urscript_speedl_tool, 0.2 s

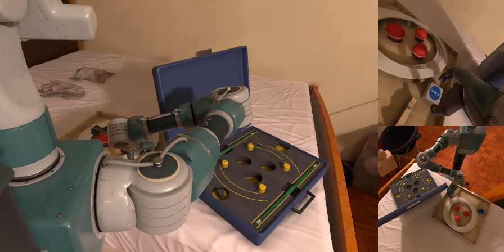R -159 592 685, 0 100 0, 33 0 94, 66, tips 15 6 124, 23 87 126, 6 88 126, -10 40 66, -22 40 59. Base. Camera 648, 2 53 85, 100 -4 0

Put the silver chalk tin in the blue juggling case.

speedl(in_tool([-0.003, -0.001, 0.063, 0.00, 0.00, -0.04]), a=5)
rq_move(79)
set_thumb([0.000, 0.000, 0.000])
set_index([0.000, 0.000, 0.000])
set_middle([0.000, 0.000, 0.000])
set_ring([0.000, 0.000, 0.000])
set_little([0.000, 0.000, 0.000])
set_base([0.000, 0.000, 0.00])
